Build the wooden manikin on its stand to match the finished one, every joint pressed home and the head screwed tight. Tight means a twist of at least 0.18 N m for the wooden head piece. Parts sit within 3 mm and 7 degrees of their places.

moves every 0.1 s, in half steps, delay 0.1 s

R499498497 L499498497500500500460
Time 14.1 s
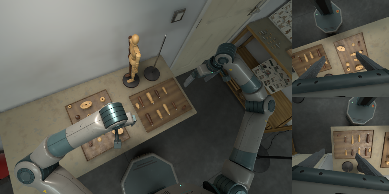C568 R598681343500600500405500469128e662650301 L490682275500600500405500469128e426653236

L495506496500496500460e494500493
L487518495500488500460e483494478
L473540491500474500461e469488456
L457562488500458500500e457488438
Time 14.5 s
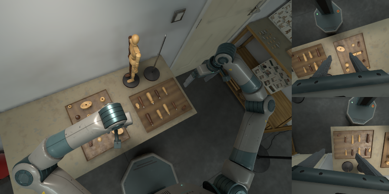C568 R598681343500600500405500469128e662650301 L489684275500600500406500465059e425652234

L443582485500446500500e448492423
L434596483501438498500e447516425
L429602483501434498500e447538430
L428606485500432500500e452552438
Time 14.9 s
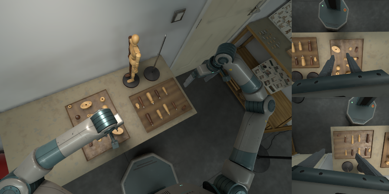C568 R598681343500600500405500469128e662650302 L480698273500600499421499438049e417651223

L431608484500434500500
L432608482500436500500
L438610478502440501500
L445610477502444501500
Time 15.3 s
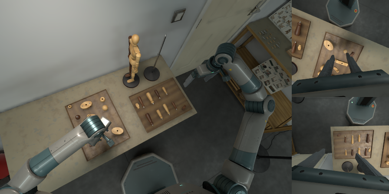C568 R598681343500600500405500469128e662650302 L468717270500600499451499413049e410660212

L456606477500454500500
L467598481500464500500
L478580486500476500500e489534476
L486558492502486501500
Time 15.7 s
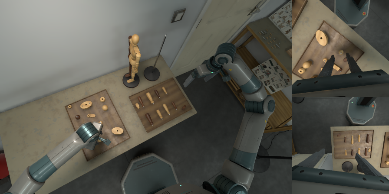C568 R597681343500600500405500469128e662650302 L461735267500600499475499403049e405670203

L495534496
hold
hold
hold
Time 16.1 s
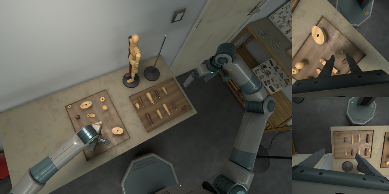C568 R597681343500600500405500469128e662650302 L460741266500600500479500402049e404673201

hold
hold
hold
L502498496
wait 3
L500504500
L500512500
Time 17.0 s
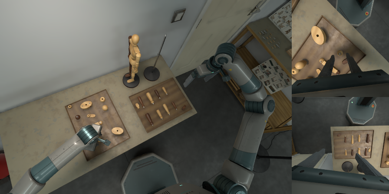C568 R597681343500600500405500469128e662650302 L460741266500600500479500402049e404673201

L502528501
L502540501
L502550501
L500552500
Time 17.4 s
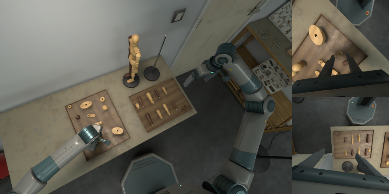C568 R597681343500600500405500469128e662650302 L460746267500600500479500402049e404675202

L500548500499500502500
L500538500
L500526500
L501516498
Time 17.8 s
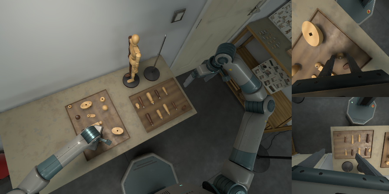C568 R597681343500600500405500469128e662650302 L459754267500600499479499402049e405679202

hold
hold
L501500498
hold
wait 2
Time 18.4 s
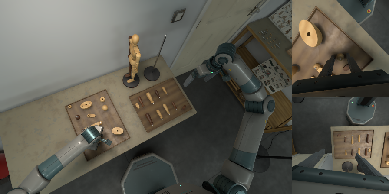C568 R597681343500600500405500469128e662650302 L459756267499600499479499402049e405680203

L503498499500500500460
L503498499500500500460
L501498498500500500470
hold
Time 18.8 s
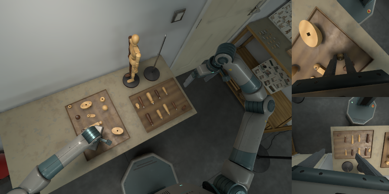C568 R597681343500600500405500469128e662650302 L460756267499600499479499402029e405680203

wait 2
L503490499
L503478499
L502452501
L500428504500498500500e503464503
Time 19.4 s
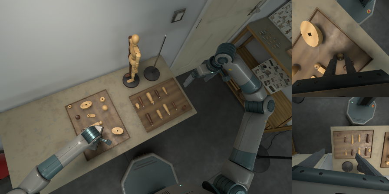C568 R597681343500600500405500469128e662650302 L460754267500600499479499402029e405679203

L493410517501490498500e502454505
L486402533502482496500
L470410559500468496500
L458422584501456494500
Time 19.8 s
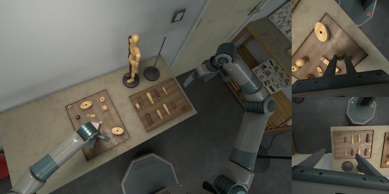C568 R598681343500600500405500469128e662650302 L458739271501600500486500401029e405673203

R501498498 L447440604500446496500
L441454612500440496500
L440468616501440498500
L437478617500440500500e537486572
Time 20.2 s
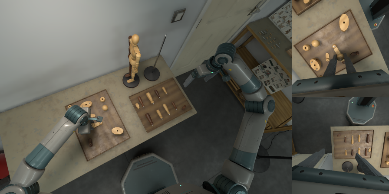C568 R597681343500600500405500469128e662650302 L449729288505600499517499401029e408669210

L432492614499440502500e540492574
L424506611500440504500e545494578
L424526602499440506500
L428542593499442508500
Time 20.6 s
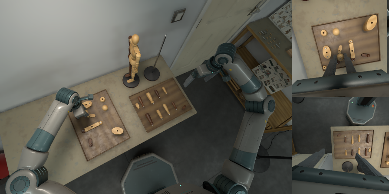C568 R598681343500600500405500469128e662650301 L437729307505600499549497413029e414667222

L443554572499452508500
L459558550501462509500
L476550527501478507500
L489534511
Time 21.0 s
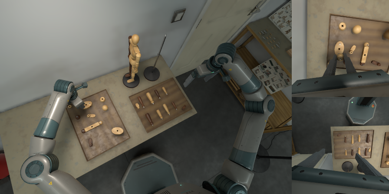C568 R598681343500600500405500469128e662650301 L428737319502600499571498430029e421670233

L496518500
L499508497
hold
hold
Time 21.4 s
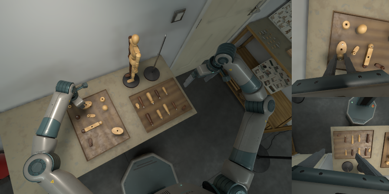C568 R598681343500600500405500469128e662650301 L427740320501600499573499431029e421672234

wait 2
L503504497
L503510497
L503512497498500499500
L503512499
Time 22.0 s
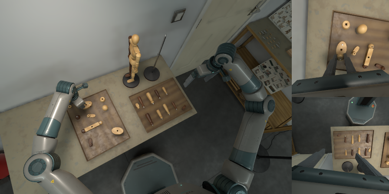C568 R598681343500600500405500469128e662650301 L427741319500600499573499431029e421673234

L501510498
L501510498
L501510498
L501512498
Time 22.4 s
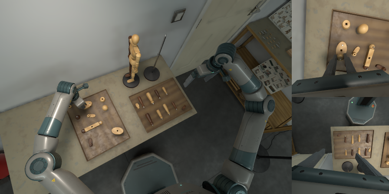C568 R598681343500600500405500469128e662650301 L427744320501600498573498431029e422674235

L501512498
L501510498
L501510498
hold
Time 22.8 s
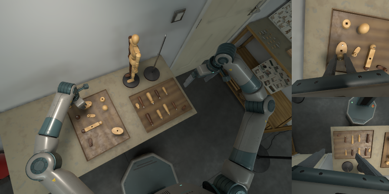C568 R598681343500600500405500469128e662650301 L427745320501600498573498431029e422674235

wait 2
L501506498
hold
L501504498
hold
L501502498
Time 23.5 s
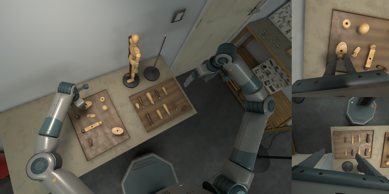C568 R598681343500600500405500469128e662650301 L427745320501600498573498431029e422675235

hold
hold
L501498498
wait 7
L501498498500500500514
hold
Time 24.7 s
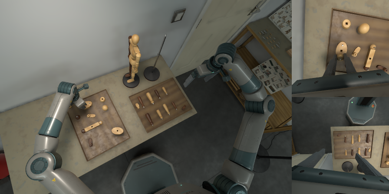C568 R598681343500600500405500469128e662650301 L427745320501600498573498431029e422674235

hold
hold
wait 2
L501492498500500500506
L502482496
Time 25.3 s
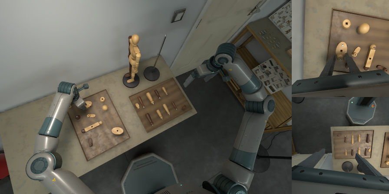C568 R598681343500600500405500469128e662650301 L427745320501600498573498431046e422674235

L502458496502498501500
L499436493501496503500
L490424478501486503500
L482428462499474502500
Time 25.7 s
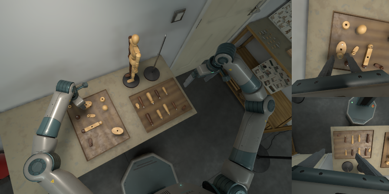C568 R598681343500600500405500469128e662650301 L427738319500600499574499432049e421672234

L473456436500462500500
L470488422502454501500
L473524421502456501500
L480544435502462501500
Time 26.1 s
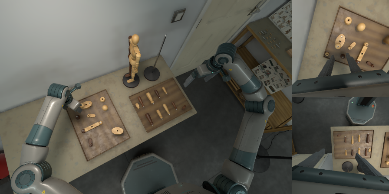C568 R598681343500600500405500469128e662650301 L423732309499600499587500450049e416668226

L489548459500476500500
L497542477
L502524490
hold
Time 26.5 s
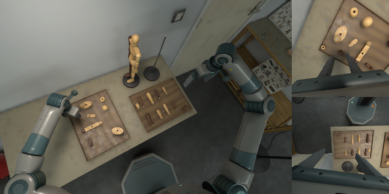C568 R597681343500600500405500469128e662650301 L421740302499600500593501462049e411672218

L502502496
hold
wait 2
L501504498
L501514498501498498500
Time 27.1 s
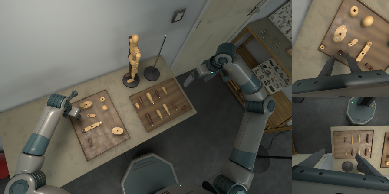C568 R597681343500600500405500469128e662650301 L421741302499600500593500462049e411672217

L499528497
L499540497
L498550499
L496554498
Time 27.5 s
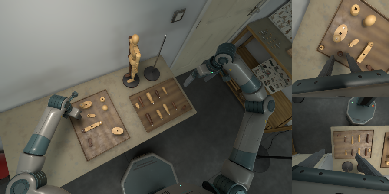C568 R598681343500600500405500469128e662650301 L421745302500600500593500463049e411674217

L498548499
L498538499
L501526498
L501514498
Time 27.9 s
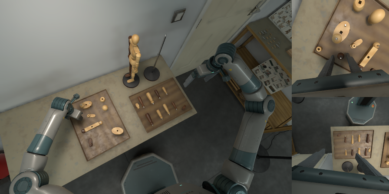C568 R597681343500600500405500469128e662650301 L420753302500600500593500463049e411678217

hold
L501502498
hold
hold
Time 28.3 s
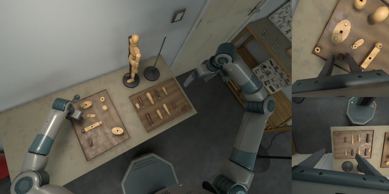C568 R597681343500600500405500469128e662650301 L420755302500600500593500463049e411679217

hold
L503498499500500500460
L503498499500500500460
L501498498500500500465
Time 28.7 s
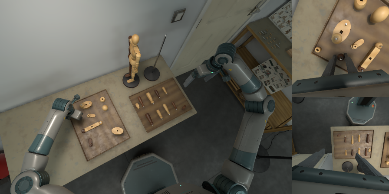C568 R598681343500600500405500469128e662650301 L420756302500600500593500463029e411679217

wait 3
L503490499
L503480499
Re495500502 L502460496e502478505
L501440498
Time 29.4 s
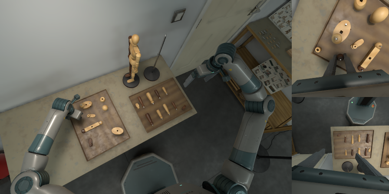C568 R597681343500600500405500469128e662650301 L420755302500600500593500463029e411679217

L505420504
L514408513498500499500
L531406530
L547414548496498498500
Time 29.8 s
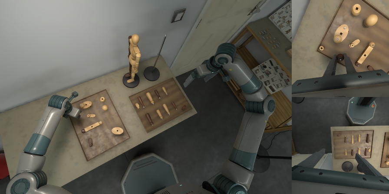C568 R597681343500600500405500469128e662650301 L421743303500600500593500463029e411673218

L559434566
L566458576498500499500
L565492578502504501500
L558520573
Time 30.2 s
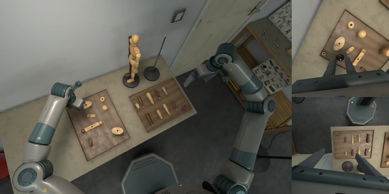C568 R598681343500600500405500469128e662650301 L429732313502600498593498464029e418668229

L544540556504504502500
L529548539504504502500
L515540521
L506528507
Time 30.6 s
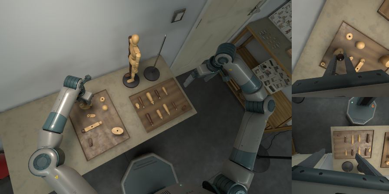C568 R598681343500600500405500469128e662650301 L437737324501600499592499462029e426670239

L502514501
hold
hold
hold
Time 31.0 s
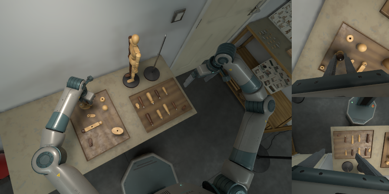C568 R598681343500600500405500469128e662650301 L438740325501600500592499461029e426672240

L501500498
L502504496501500498500
L502510496
L502512496502500496500
L501512498
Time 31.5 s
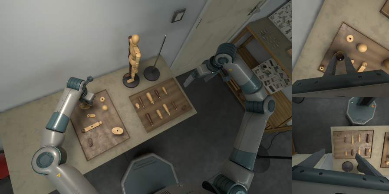C568 R598681343500600500405500469128e662650301 L438742325501600500592499461029e426673240

L501510498
L499508497501500498500
L499508497
L499510497
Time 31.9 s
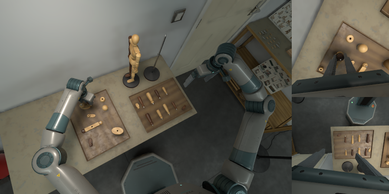C568 R598681343500600500405500469128e662650301 L438743325503600500592498461029e426674240

hold
hold
L502500496
L502502496
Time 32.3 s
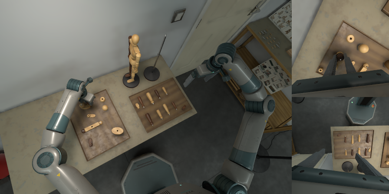C568 R598681343500600500405500469128e662650301 L438745325503600500592497461029e426675240

L502508496
L501510498
L499512497
L499508497
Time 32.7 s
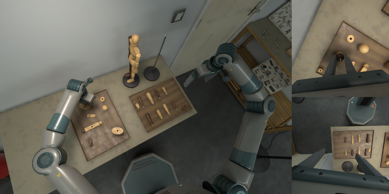C568 R598681343500600500405500469128e662650301 L438745325503600501592498461029e426675240

L499506497
L499504497
hold
hold
hold
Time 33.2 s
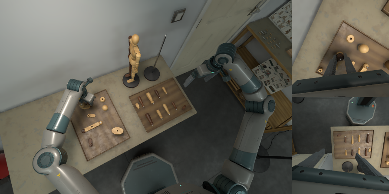C568 R598681343500600500405500469128e662650301 L438745325503600501592498461029e426676240

hold
hold
L501498498
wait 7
L501498498500500500514
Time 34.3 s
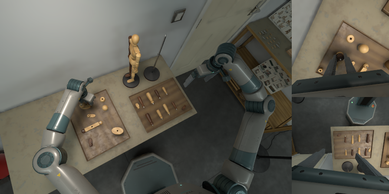C568 R598681343500600500405500469128e662650301 L438745325503600500592498461029e426675240

hold
hold
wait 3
L499492497
L499482497
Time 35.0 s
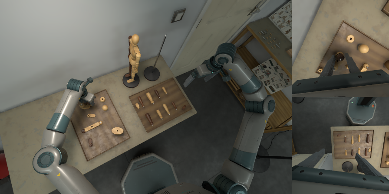C568 R598681343500600500405500469128e662650301 L438745325503600500592497461043e426675240

L497458497500498500500
L498436495500494500500
L496422494500482500500
L494418493500470500500
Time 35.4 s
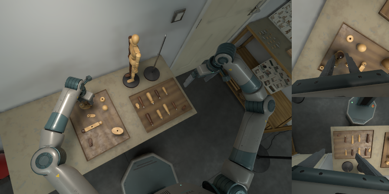C568 R598681343500600500405500469128e662650301 L437738325503600500593498463043e426673240

L492428492497454501500
L489442491497440501500
L489460491497430501500
L487474490499428502500
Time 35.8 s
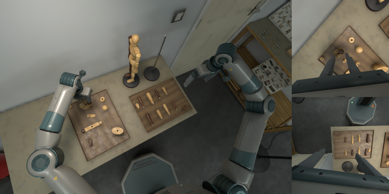C568 R598681343500600500405500469128e662650301 L436727324502600500599498490043e426667239

L487488490499428502500
L487502490498430504500
L488520493499440502500
L492534494499452502500
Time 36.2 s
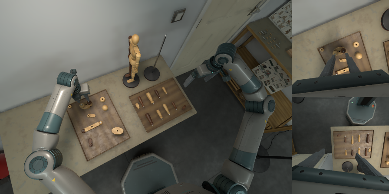C568 R598681343500600500405500469128e662650301 L434725323501600500595499531043e425665238

L495540496500470500500
L499534497500484500500
L499522497
hold
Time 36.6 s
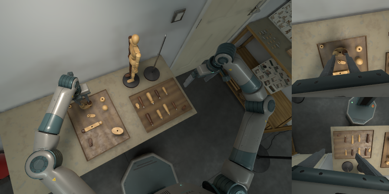C568 R598681343500600500405500469128e662650301 L433732323501600500588499547043e424668237

hold
hold
hold
L501498498500500500540
L501498498500500500540
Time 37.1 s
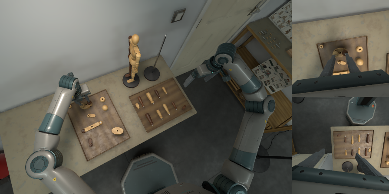C568 R598681343500600500405500469128e662650301 L433733323501600500588499548043e424669237

L502498496500500500540
L502498496500500500523
hold
L501496498
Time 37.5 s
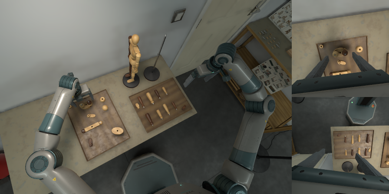C568 R598681343500600500405500469128e662650301 L433733322501600500588499548099e424669237

L501502498
L501510498
L499526497
L499544497499502502500
L499558497
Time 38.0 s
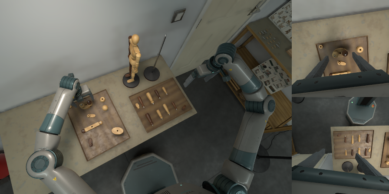C568 R598681343500600500405500469128e662650301 L433735323501600500588499548099e424670237

L501566498
L501564498
L502554496
L502542496
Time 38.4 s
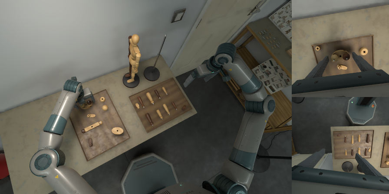C568 R598681343500600500405500469128e662650301 L432746323500600499588500547099e424675238

L499528497
L499516497
hold
L501500498
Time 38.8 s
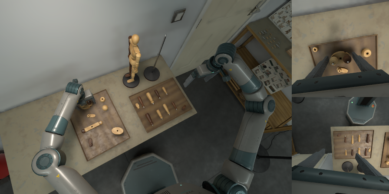C568 R598681343500600500405500469128e662650301 L432751322500600499588500547099e424678238

hold
hold
L501498498500500500477
hold
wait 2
